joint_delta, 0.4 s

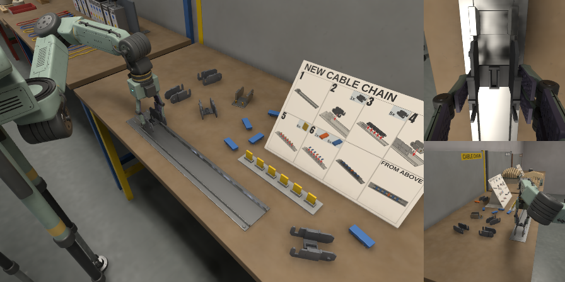R joints -64 109 69 137 -118 -89 15, 521 -51 76, 1 1 -100, 100 -1 1, 57. Torso joints 611. Base. Camera 187 -777 643, 47 57 -67, 75 -66 -4

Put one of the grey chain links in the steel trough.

R503490546520541529491491 B500500500
